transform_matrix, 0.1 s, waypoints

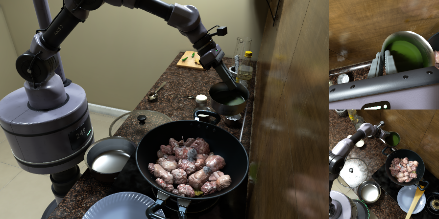R 731 120 355, 66 -10 -74, -5 -100 8, 9. Camera 754 -688 764, -26 79 -55, 95 32 1
matrix: 0.747 -0.053 0.663 0.731 0.014 -0.995 -0.095 0.120 0.665 0.080 -0.743 0.355; gripper: 0.009

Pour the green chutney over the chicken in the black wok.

matrix: 0.754 -0.049 0.655 0.687 -0.038 -0.999 -0.030 0.031 0.656 -0.002 -0.755 0.359; gripper: 0.000
